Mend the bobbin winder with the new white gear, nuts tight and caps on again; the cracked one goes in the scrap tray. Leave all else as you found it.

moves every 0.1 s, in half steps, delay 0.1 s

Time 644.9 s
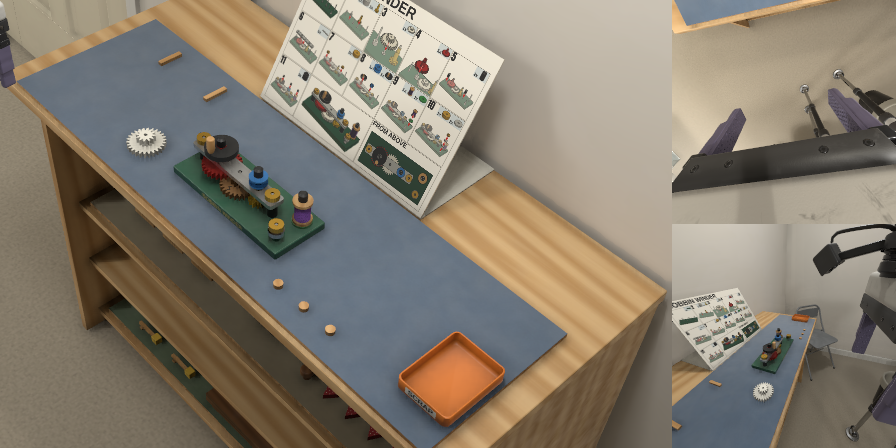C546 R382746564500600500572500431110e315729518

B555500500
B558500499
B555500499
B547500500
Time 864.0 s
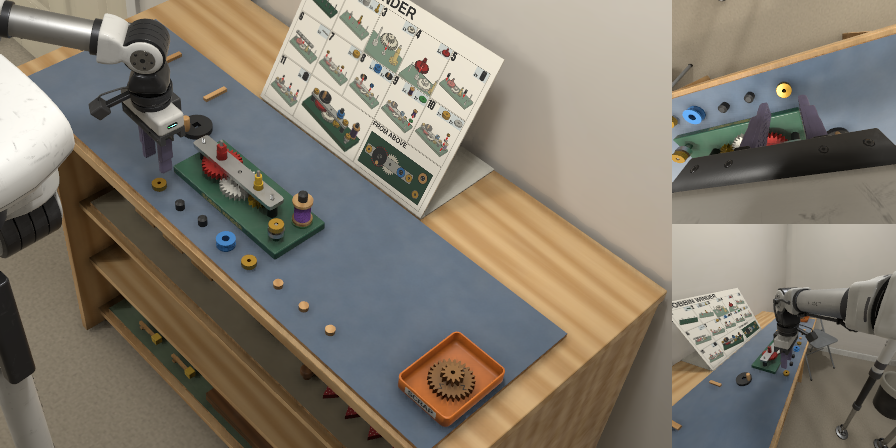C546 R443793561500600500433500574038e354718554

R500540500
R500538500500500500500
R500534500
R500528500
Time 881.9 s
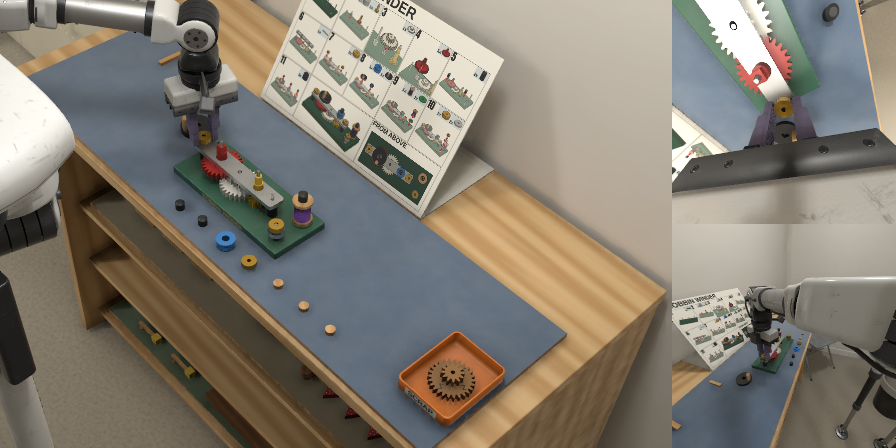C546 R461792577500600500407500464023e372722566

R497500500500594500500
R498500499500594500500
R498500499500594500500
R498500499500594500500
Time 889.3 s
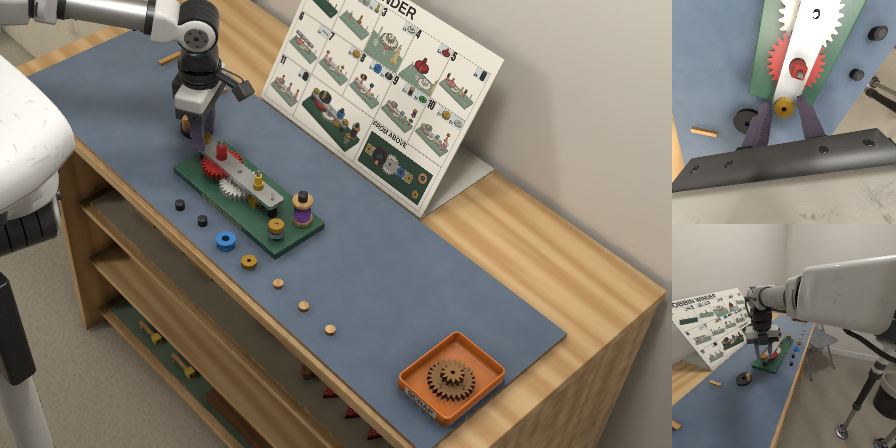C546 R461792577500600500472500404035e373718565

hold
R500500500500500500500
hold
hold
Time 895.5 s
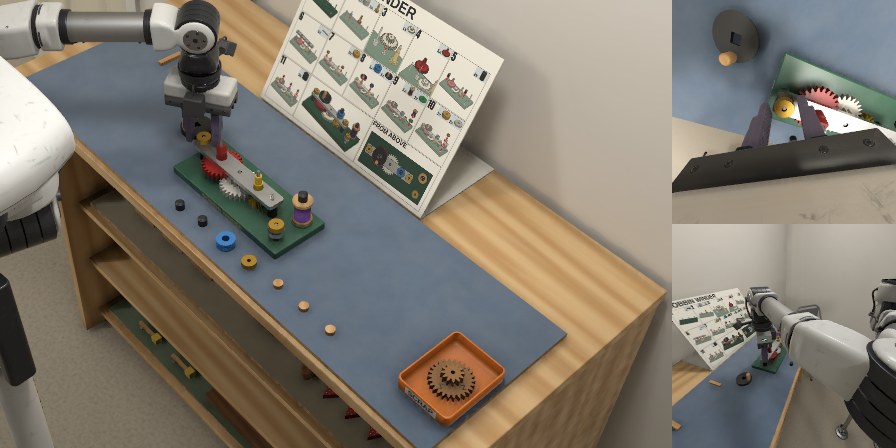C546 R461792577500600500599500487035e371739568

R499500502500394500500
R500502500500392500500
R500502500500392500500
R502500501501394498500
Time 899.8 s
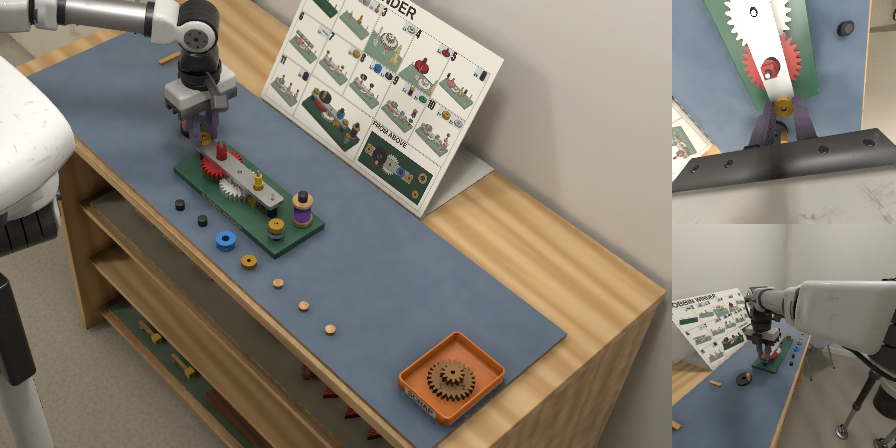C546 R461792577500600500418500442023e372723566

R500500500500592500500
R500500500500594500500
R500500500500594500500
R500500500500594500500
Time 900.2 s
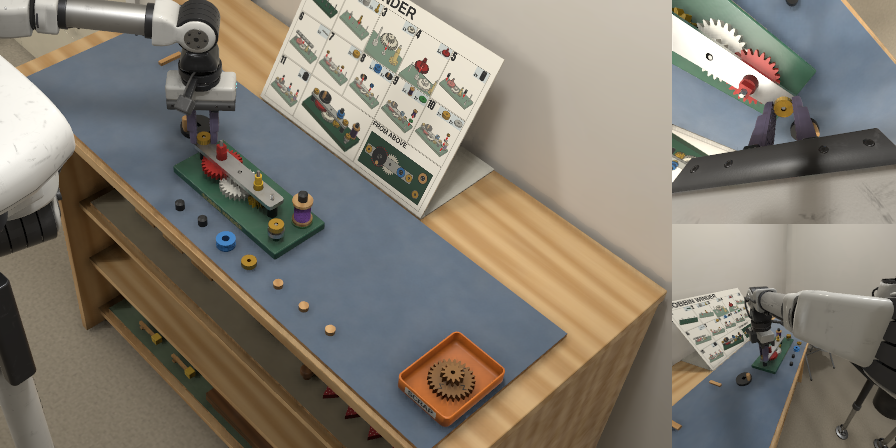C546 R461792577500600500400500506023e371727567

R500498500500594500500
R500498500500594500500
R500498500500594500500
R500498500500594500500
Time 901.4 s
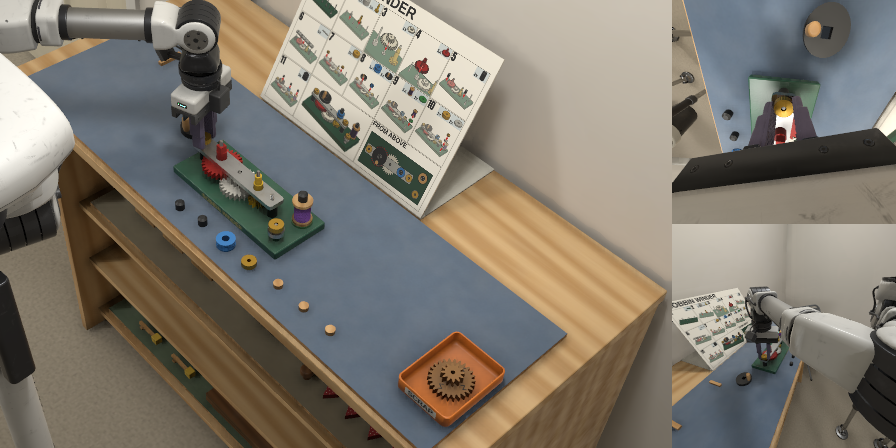C546 R461792577500600500554500584023e371736568

R500502503500594500500e502516501
R499502502500594500500
R499500502500594500500
R499500502500594500500
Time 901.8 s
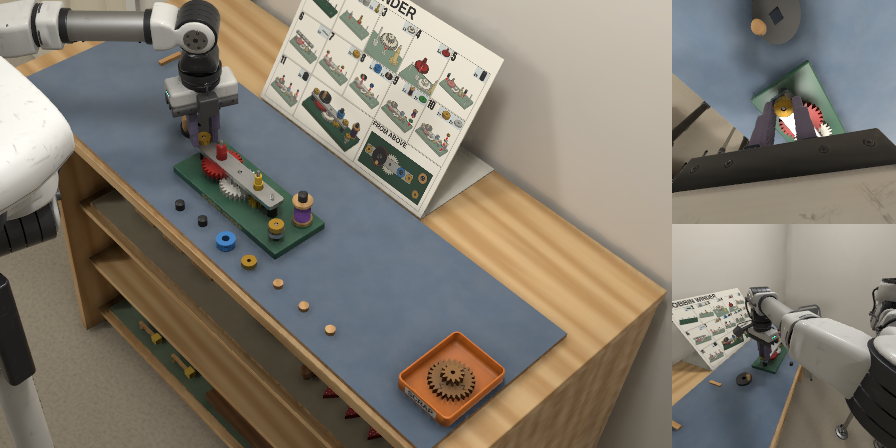C546 R461792577500600500595500530023e371739568

R500500503500594500500
R500500503500592500500
R500500503500590500500
R500500503500586500500
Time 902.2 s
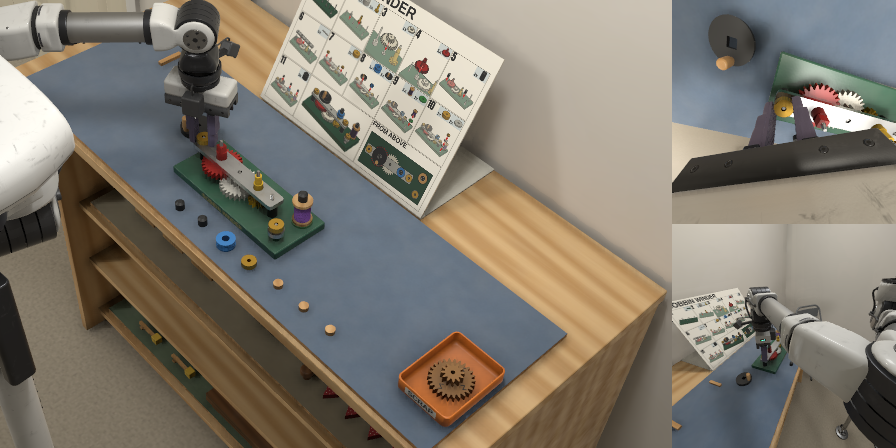C546 R461792577500600500593500463023e371740569

R502500501501578498500
R502500501501568498500
R502500501500558500500
R502500501500548500500
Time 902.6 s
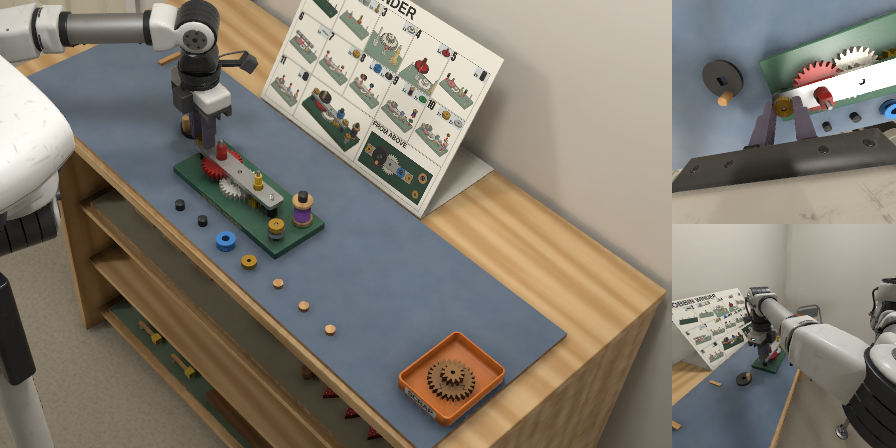C546 R461792577500600500557500418023e371741569

R503500500501540498500
R503500500501524498500
hold
hold
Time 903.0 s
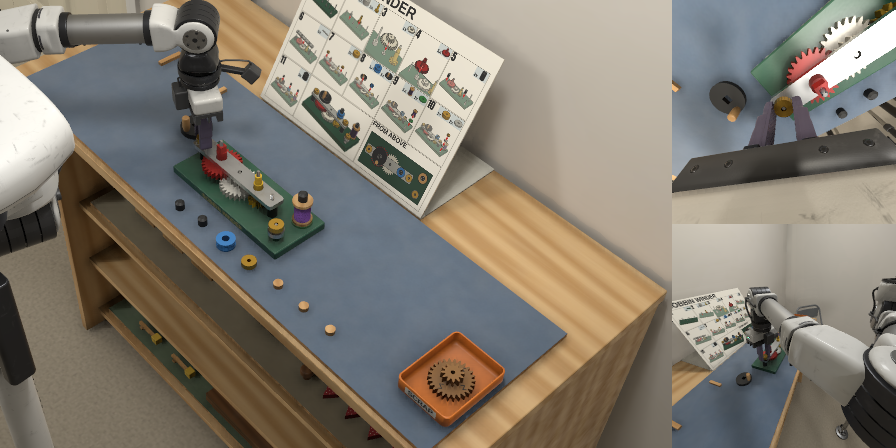C546 R461792577500600500532500405023e371742569

R503500500500498500515
R503500500500498500512
hold
hold
R500500500500496500500
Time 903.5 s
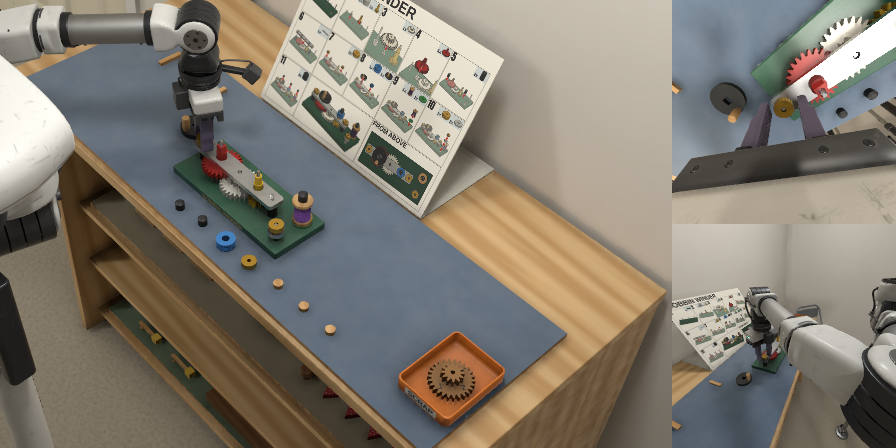C546 R461792577500600500531500405038e371742569

R498500499500476500500
R500500500500452500500
R500500500500434500500e500500500
R500500500500420500500
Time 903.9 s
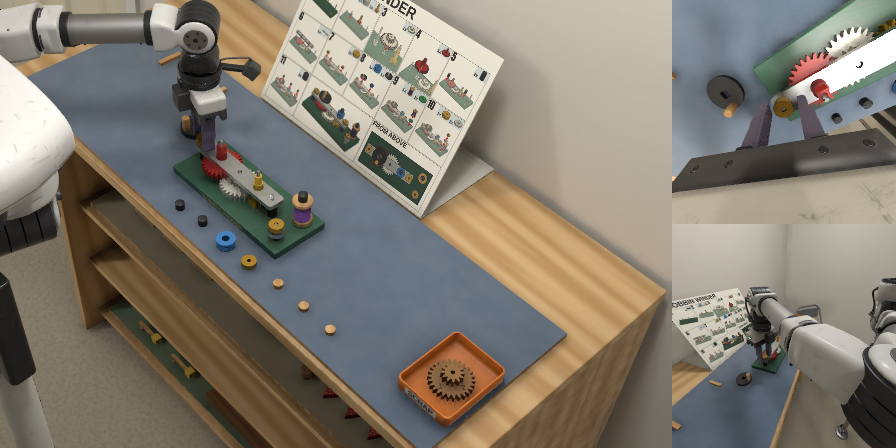C546 R461792577500600500548500412035e371741569

R500500500500408500500
R499500502500400500500
R500500500500396500500
R500500500500394500500e500496500
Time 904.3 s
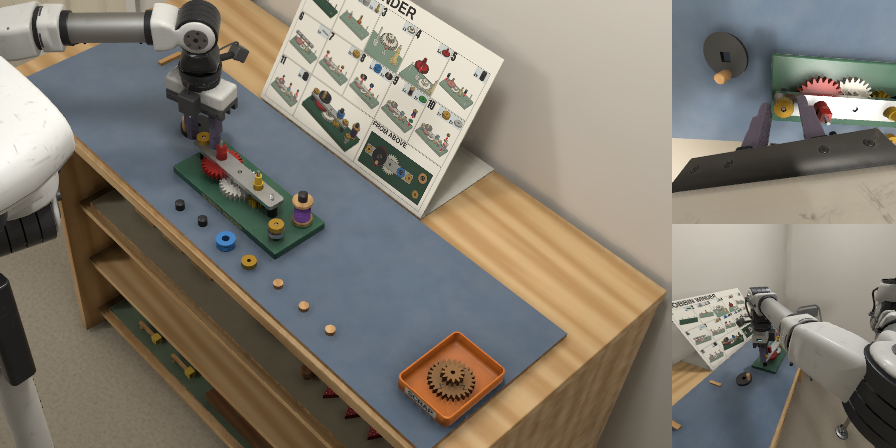C546 R461792577500600500591500459035e371740569

R500500500500394500500
R500502500500392500500
R500502500500392500500
R500500500500394500500
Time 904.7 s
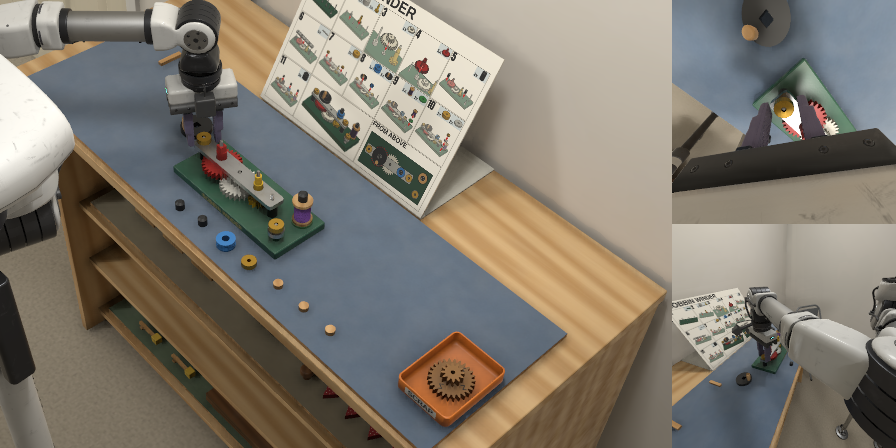C546 R461792577500600500593500536035e371738569

R499500502500394500500
R499500502500394500500
R502500501500394500500e498492499
R500500500500394500500
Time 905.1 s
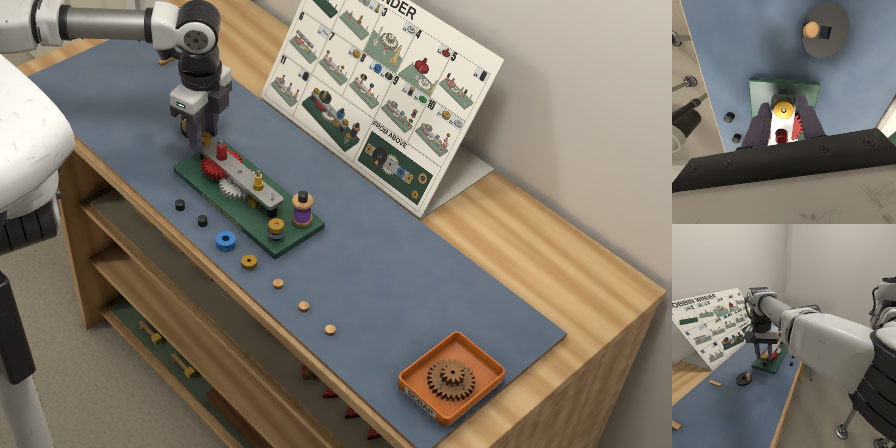C546 R461793577500600500541500591035e371735568

R500500500500392500500
R498498499500392500500
R498498499500394500500
R500500500500394500500e498488499
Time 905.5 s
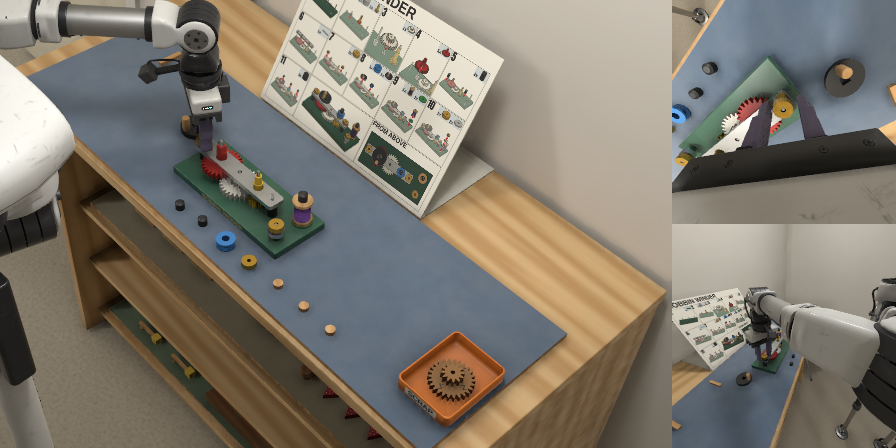C546 R461792577500600500464500593035e371733568

R502498501500394500500
R502498501500394500500
R500500500502394501500
R498500499502392501500
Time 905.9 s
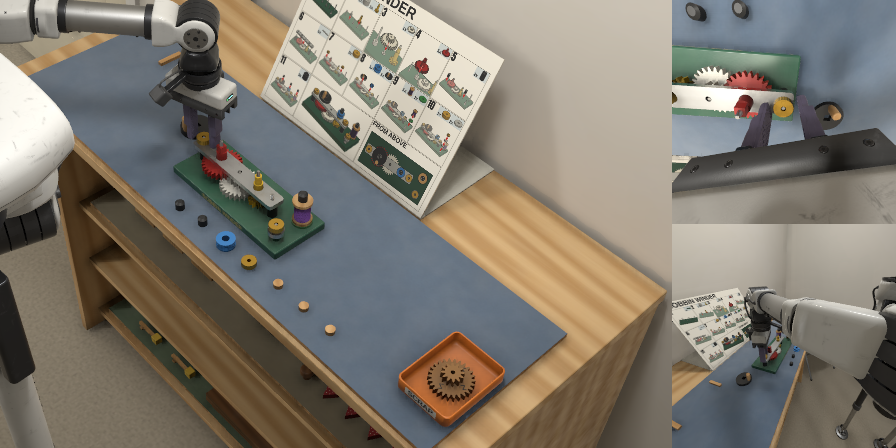C546 R461792577500600499409500541035e371729567

R498500499500392500500e500486497
R500500500500394500500
R500500500500396500500
R500500500500400500500
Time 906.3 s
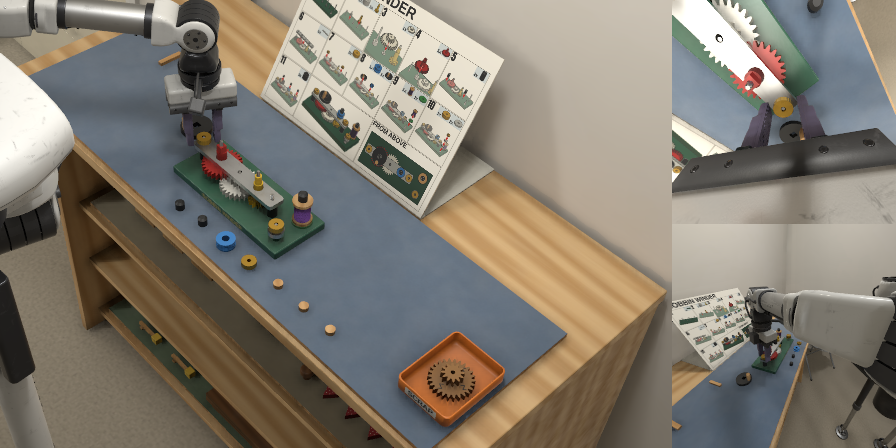C546 R461792577500600500407500464035e371725567

R500500500500410500500
R500500500500422500500
R503500500500434500500
R500502500500448500500
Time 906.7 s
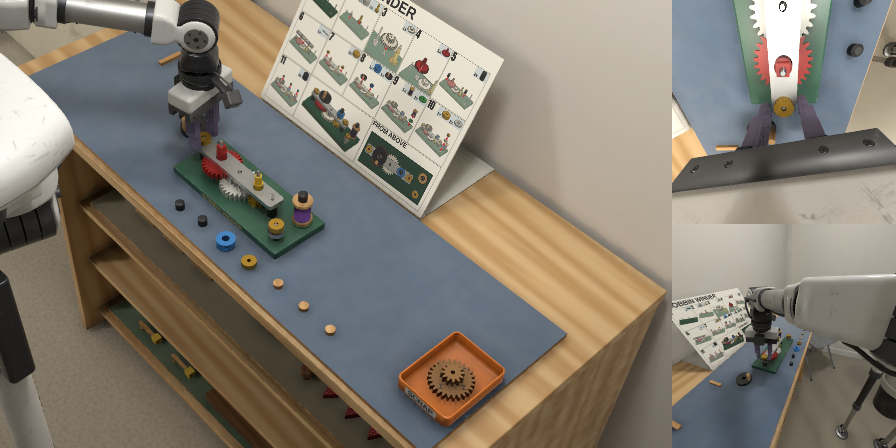C546 R461792577500600500449500414035e372721566

R500500500500470500500
R500500500
hold
R500500500500502500465
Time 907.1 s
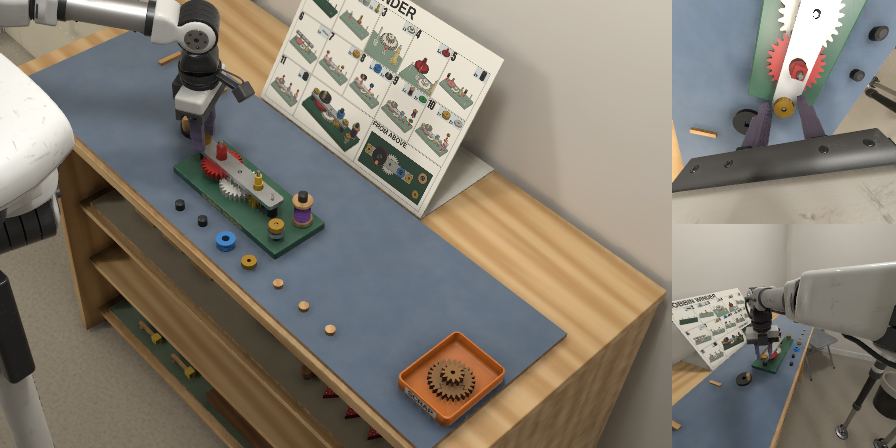C546 R461792577500600500472500404035e373719565

R500500500
hold
hold
hold
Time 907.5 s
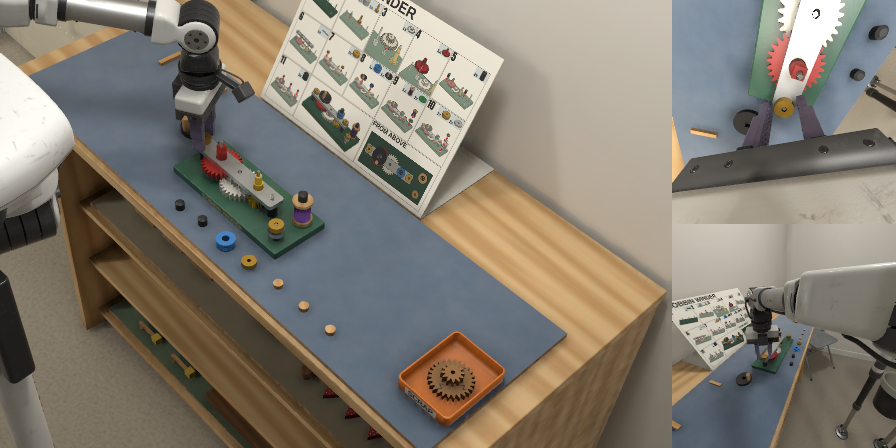C546 R461792577500600500471500404026e373719566

hold
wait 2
R499500502500512500500
R499502502500524500500
R499502502500534500500e496516502
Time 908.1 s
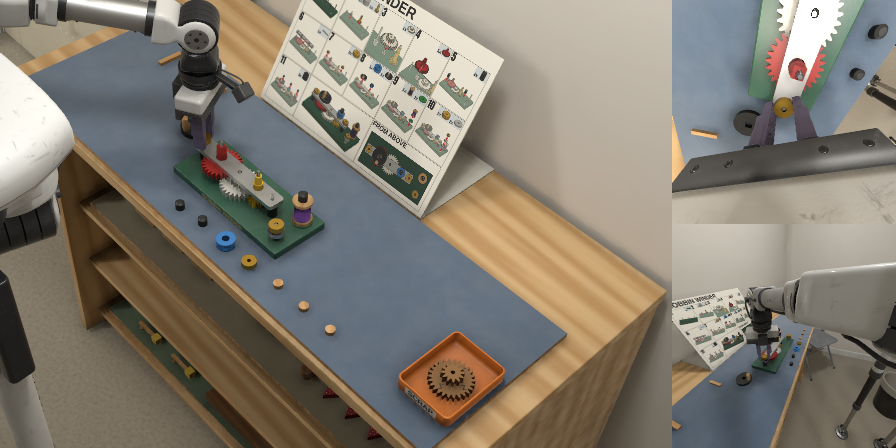C546 R461792577500600500468500405023e372719566

R500502500500542500500
R500500500500552500500
R500500500500560500500
R500500500500566500500
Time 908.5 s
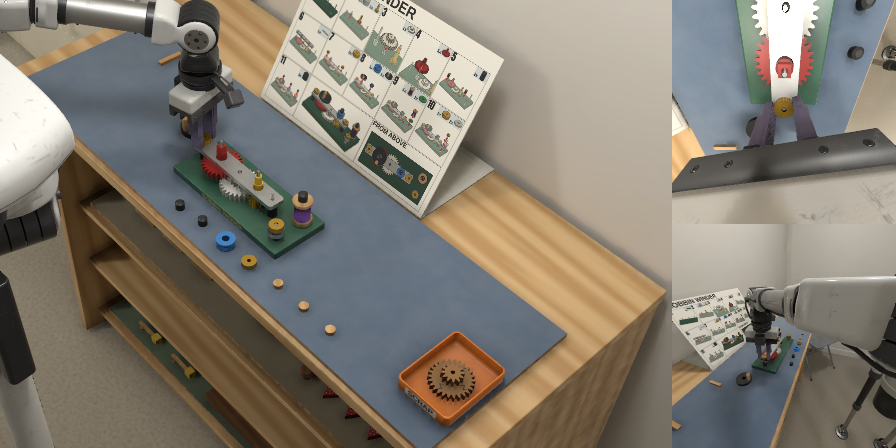C546 R461792577500600500441500419023e372722566

R499500502500572500500
R497500500500576500500
R497500500500576500500
R497500500500576500500
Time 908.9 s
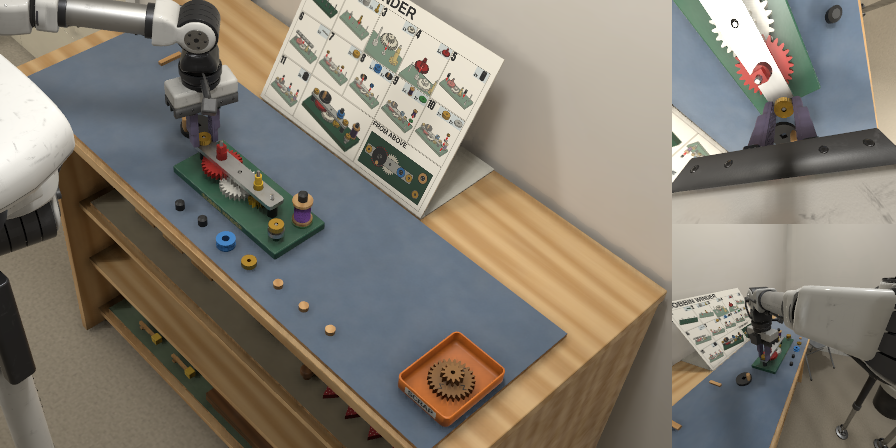C546 R461792577500600500409500460023e372725567

R497500500500578500500
R497500500500578500500e496522502
R498500499500574500500
R498500499500568500500
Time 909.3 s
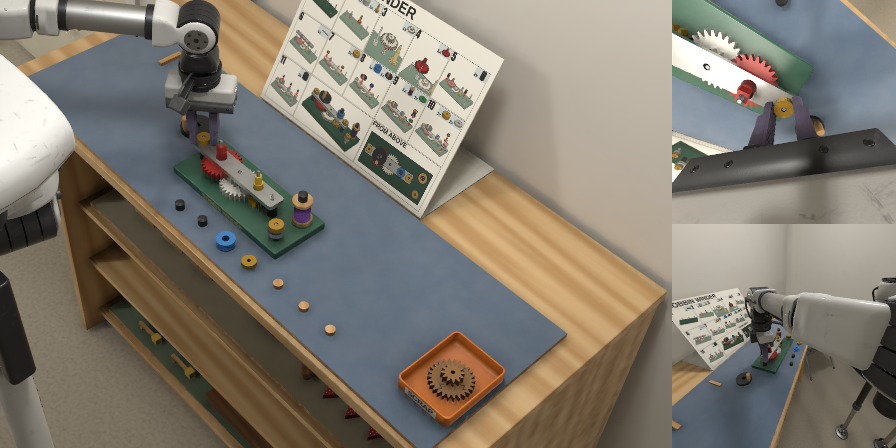C546 R461792577500600500401500515023e371728567

R498500499500562500500
R497500500500556500500
R497500500500548500500
R497500500500538500500
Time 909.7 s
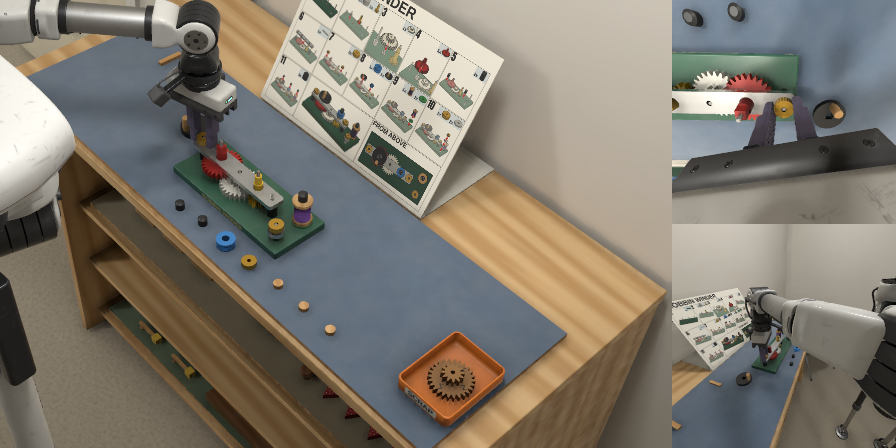C546 R461792577500600500419500558023e371731567

R497500500500530500500
R497500500500518500500
hold
hold
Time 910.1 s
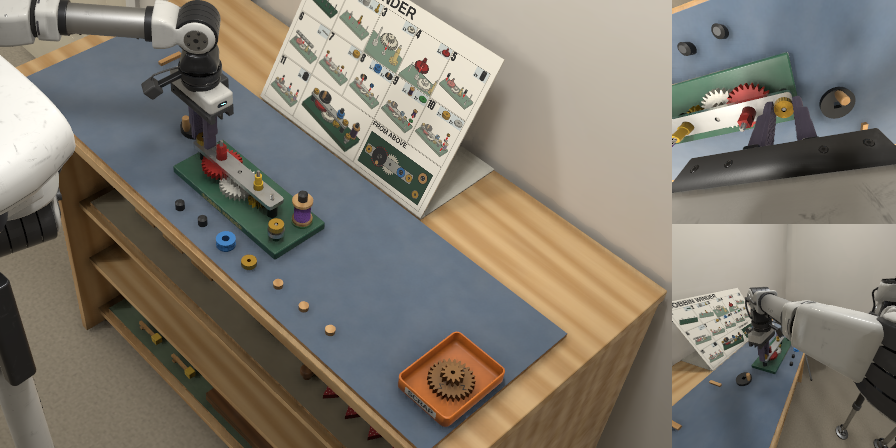C546 R461793577500600500434500575023e371731568

R499500502500510500500
R499500502500520500500
R499500502500526500500
R499500502500528500500
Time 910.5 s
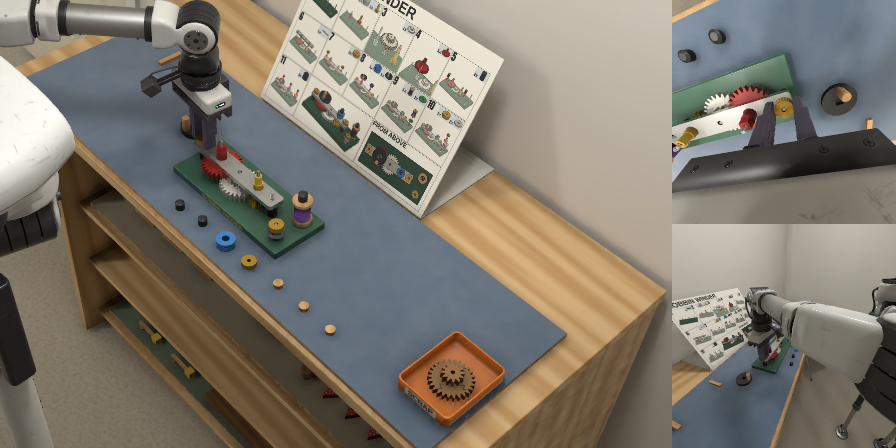C546 R461793577500600500440500580023e371732568

R497500500500528500500
R498500499500528500500
R498500499500528500500
R500500500500528500500
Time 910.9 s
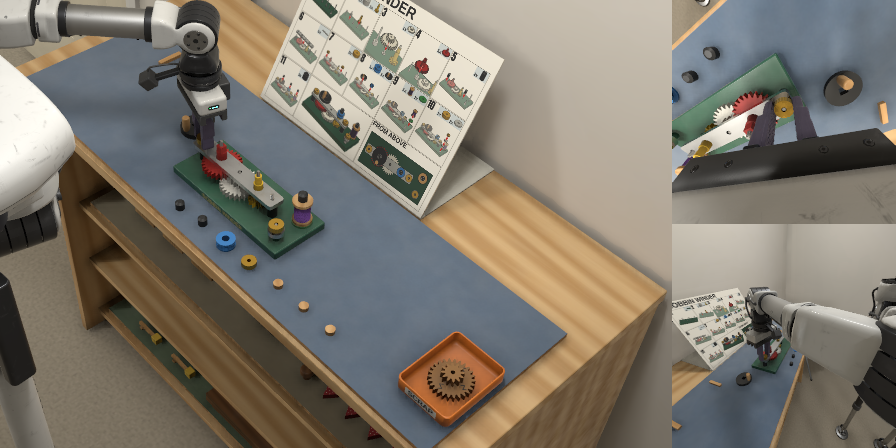C546 R461793577500600500458500591023e371733568

R500500500500528500500
R499500502500528500500
R499500502500526500500
R500500500500522500500
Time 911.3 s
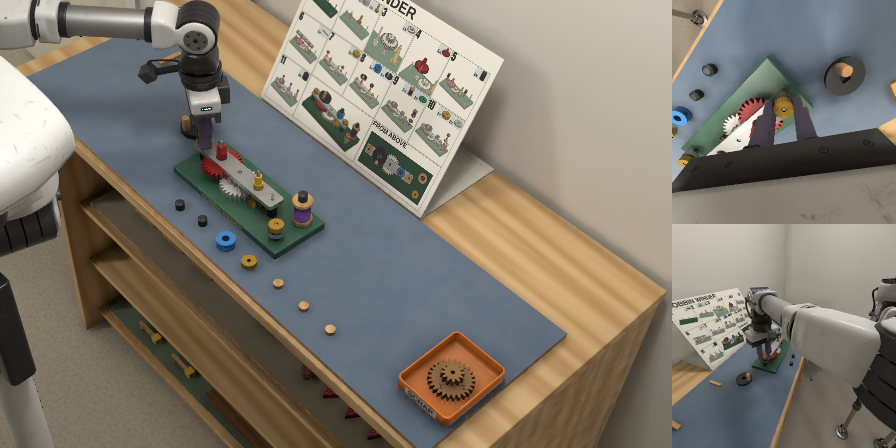C546 R461793577500600500478500598023e371733568

R500500500500514500500
hold
hold
R500500500500510500500
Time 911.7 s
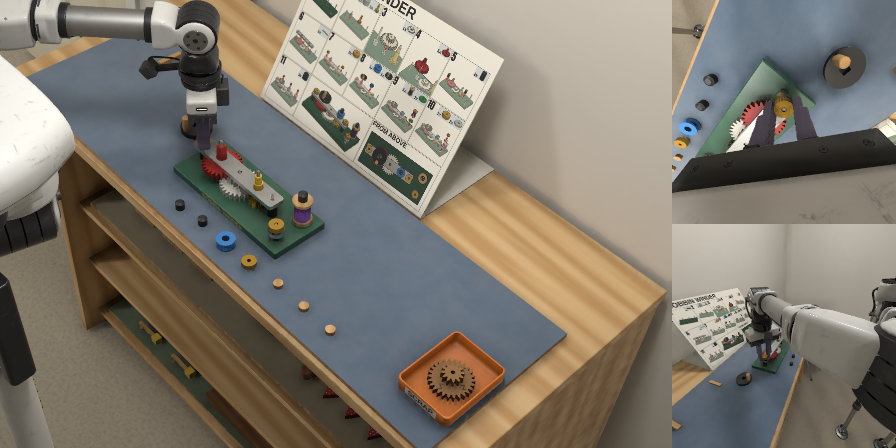C546 R461793577500600500489500599023e371734568

R500500500500522500500
R500500500500526500500
R499500502500526500500
R499500502500528500500
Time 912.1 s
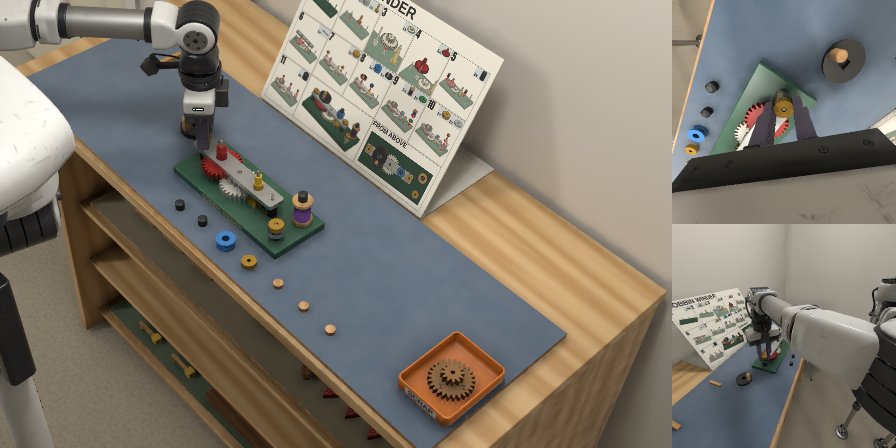C546 R461793577500600500501500600023e371734568

R500500500500528500500
R500498500499526502500
R500498500499524502500
R500498500500516500500
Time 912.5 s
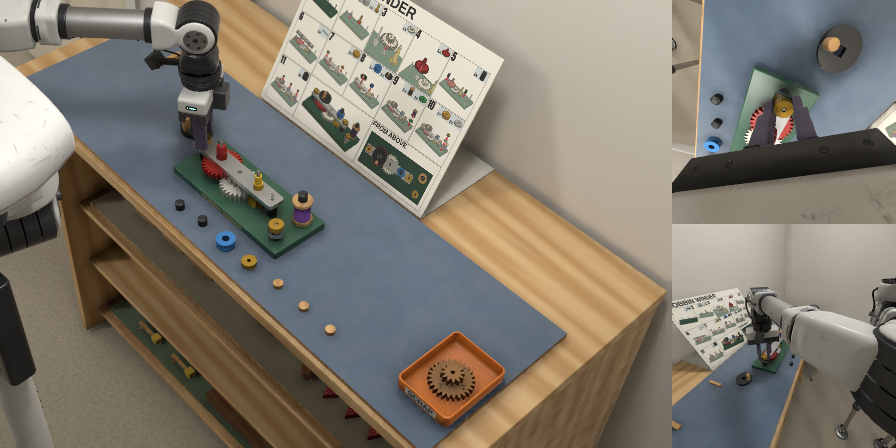C546 R461793577500600500520500598023e371735568

hold
hold
hold
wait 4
R500498500500512500500
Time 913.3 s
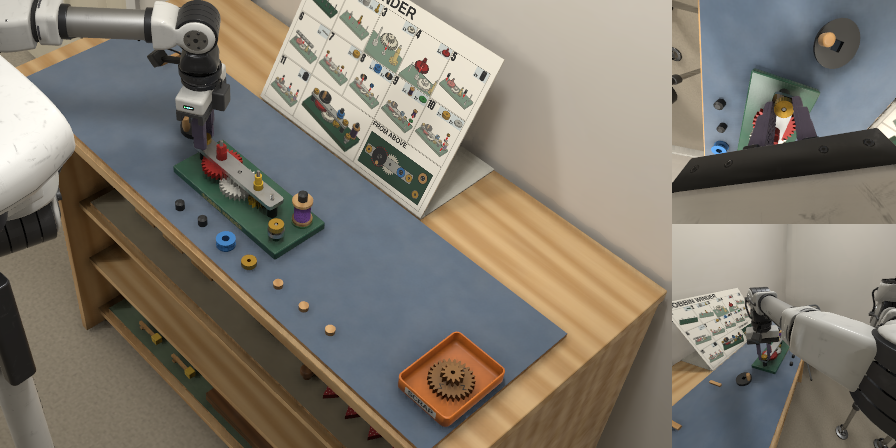C546 R461793577500600500527500596023e371735568

R500498500500522500500
R500498500500528500500
R500500500500528500500
R501500498500528500500
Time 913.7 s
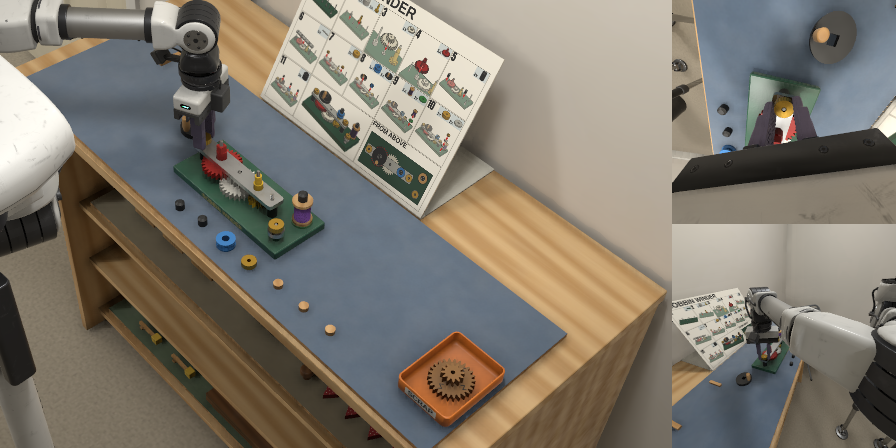C546 R461792577500600500538500592023e371735568

R498500499500528500500
R498498499500526500500
R498498499500522500500
R500498497500514500500
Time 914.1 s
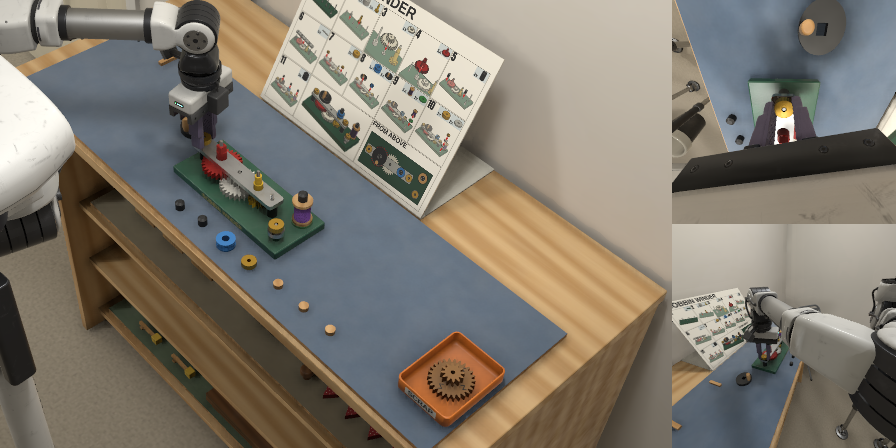C546 R461792577500600500556500583022e371736568

hold
hold
R500498497500512500500
R500500497500520500500
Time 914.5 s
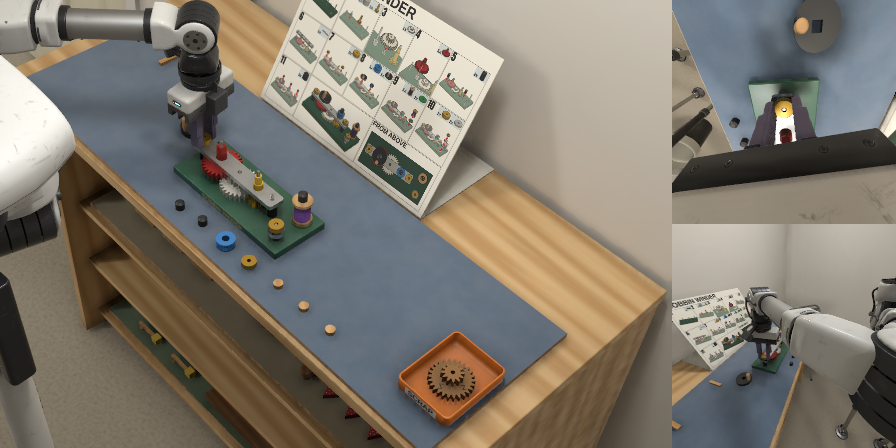C546 R461792577500600501560500580022e371736568

R500500497500524500500
R500500497499522502500e503510503
R500500497499516502500
hold
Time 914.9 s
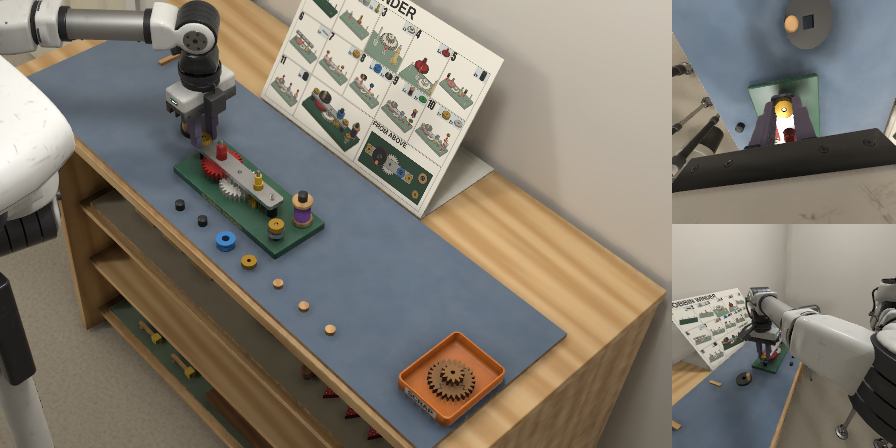C546 R461792577500600501571500571022e371737568

hold
R500500497498510499500
R501500498498516499500
R500500497500518500500
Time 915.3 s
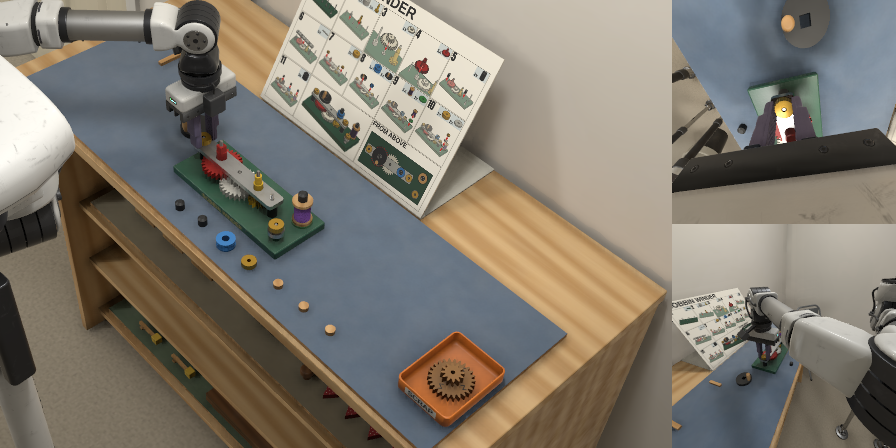C546 R461792577500600500574500568022e371738568

R500500497500518500500
R500500497500514500500
hold
hold
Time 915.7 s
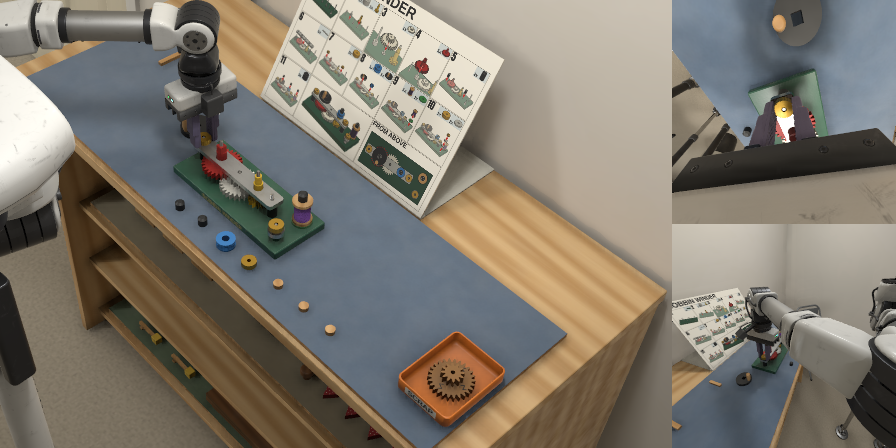C546 R461792577500600501580499560022e371738568

R500500497499510502500
R498500499499516502500
R498500499500520500500
R498500499500520500500
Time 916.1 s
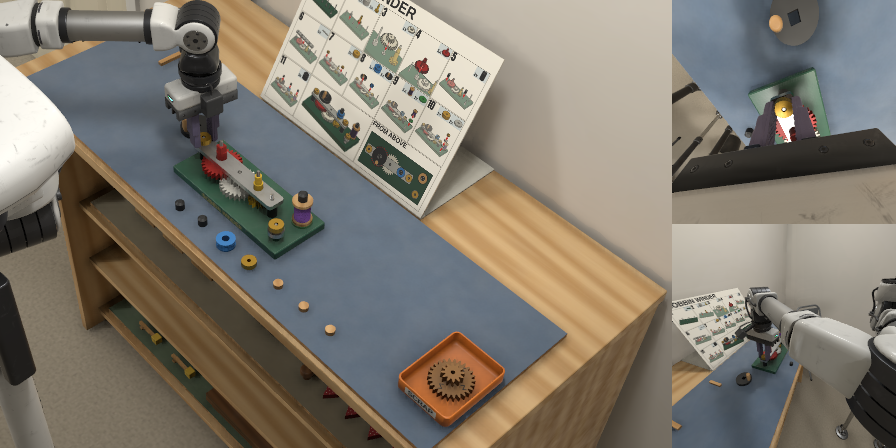C546 R461792577500600500583500556022e371738568

hold
hold
R498500499500506500500
hold
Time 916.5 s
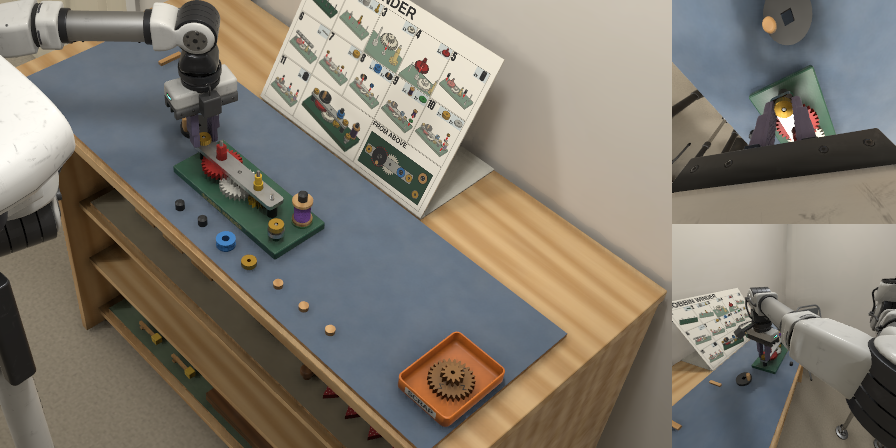C546 R461792577500600501586500551022e371738568

hold
R498500499499510502500
R498502499499518502500
R498500499500522500500
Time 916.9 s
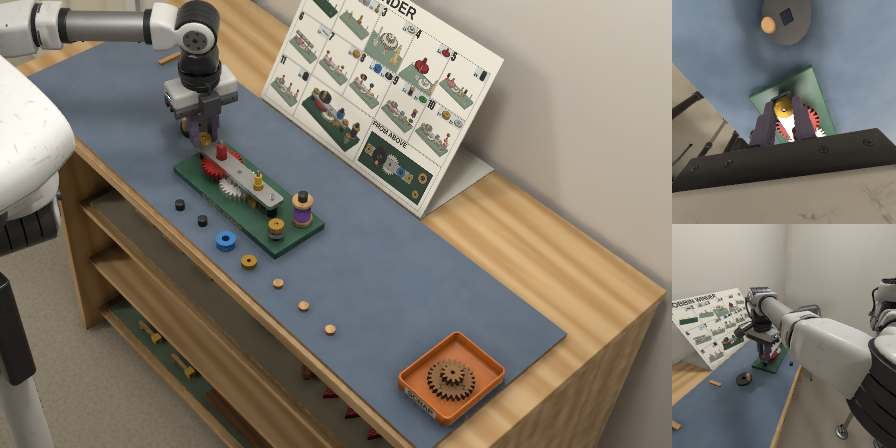C546 R461792577500600500587500549022e371738568

R500500497500520500500
hold
hold
R498500499500512500500
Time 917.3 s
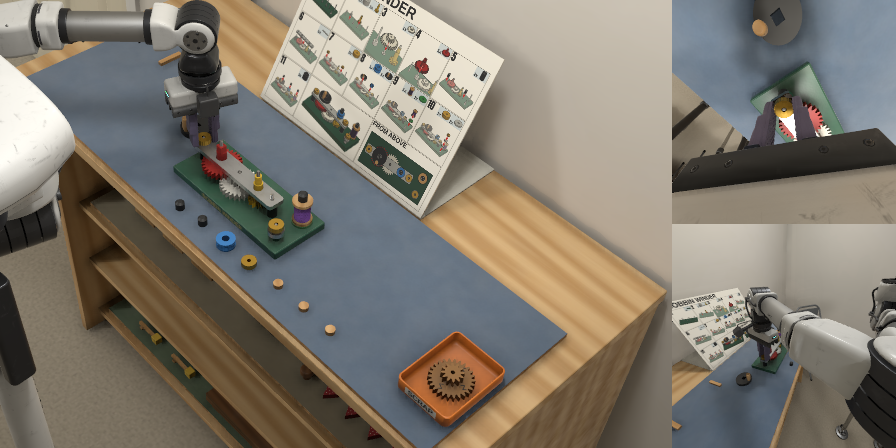C546 R461792577500600500592500539023e371739568

R498500499500518500500
R498500499499520502500
R500500497499518502500
R498500499500512500500
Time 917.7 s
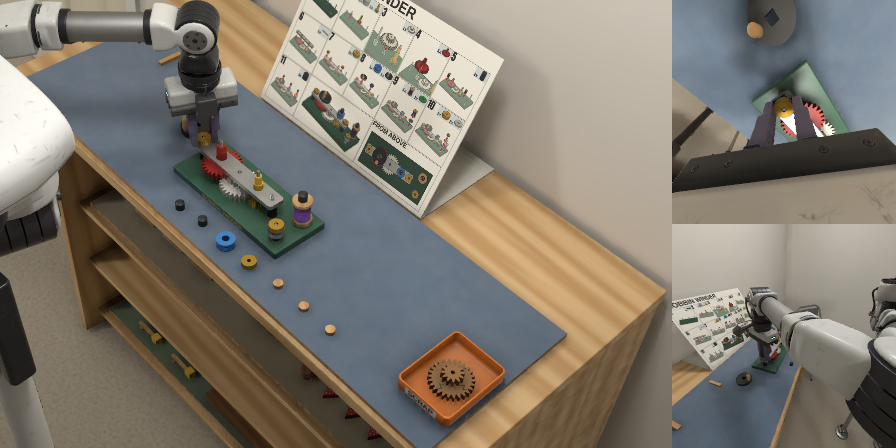C546 R461792577500600500595500531023e371739568

hold
R500500500500504500500
hold
R500500500500502500514
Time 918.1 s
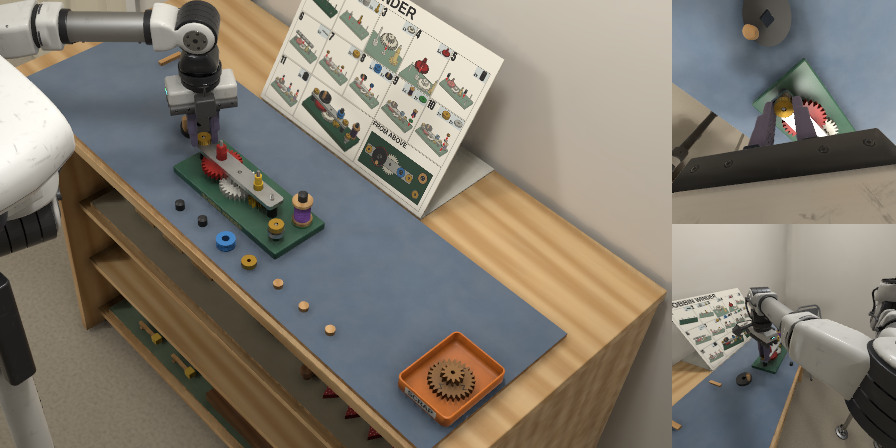C546 R461792577500600500596500527023e371739568

R500500500500502500513
hold
hold
hold
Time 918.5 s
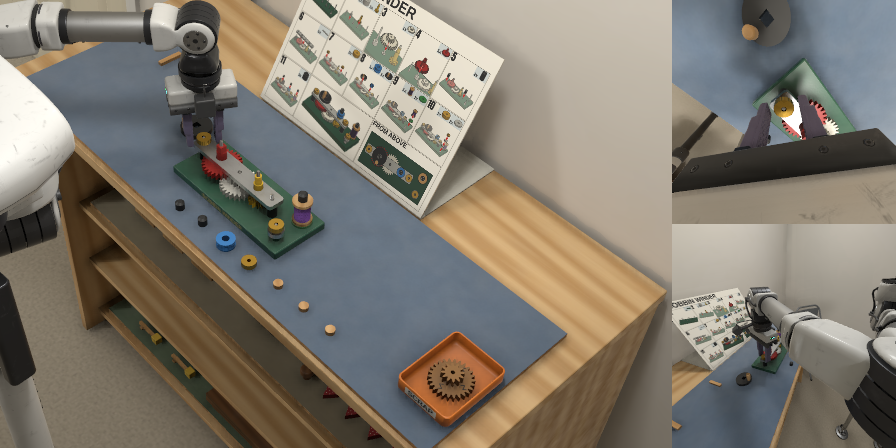C546 R461792577500600500597500526036e371739568

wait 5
R500502500
hold
hold
hold
R500488500
